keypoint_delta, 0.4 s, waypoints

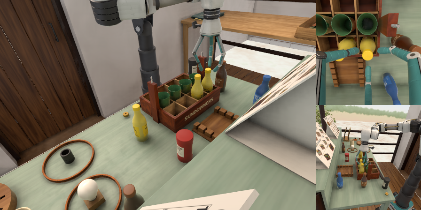R 188 382 755, 1 100 -1, 98 -1 19, 50, tips 0 -31 199, 27 16 200, -27 15 200. Base. Camera 566, -6 60 80, 100 9 0

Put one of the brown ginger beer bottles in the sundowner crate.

R554461543497499503497501503t500500500i500500500m500500500 B500500500
